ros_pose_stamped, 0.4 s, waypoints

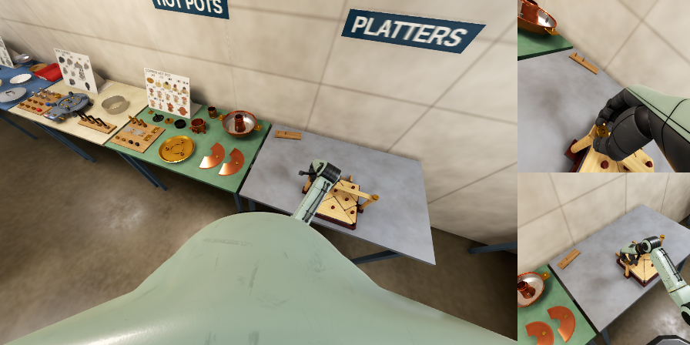R 573 -293 998, 0 0 -100, 95 -30 0, 19, tips 19 37 149, 32 75 150, 8 76 149, -14 51 68. Base. Camera 99 -1 1792, 54 -1 -84, -1 -100 0
pose: {position: {x: 0.5731, y: -0.2932, z: 0.9977}, orientation: {x: 0.805, y: 0.593, z: 0.001, w: 0.001}}
gripper: {position: 0.0191}
thumb: {thumb_x: 0.0191, thumb_y: 0.0371, thumb_z: 0.1486}
index: {index_x: 0.0315, index_y: 0.0749, index_z: 0.1499}
middle: {middle_x: 0.0078, middle_y: 0.0757, middle_z: 0.1492}
ring: {ring_x: -0.0136, ring_y: 0.0513, ring_z: 0.0677}
base: {forward: 0.0000, left: 0.0000, turn_left: 0.000}

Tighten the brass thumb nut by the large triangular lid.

pose: {position: {x: 0.5729, y: -0.2932, z: 0.9986}, orientation: {x: 0.818, y: 0.575, z: 0.001, w: 0.001}}
gripper: {position: 0.0036}
thumb: {thumb_x: 0.0221, thumb_y: 0.0622, thumb_z: 0.1397}
index: {index_x: 0.0286, index_y: 0.0619, index_z: 0.1459}
middle: {middle_x: 0.0078, middle_y: 0.0647, middle_z: 0.1452}
ring: {ring_x: -0.0136, ring_y: 0.0514, ring_z: 0.0674}
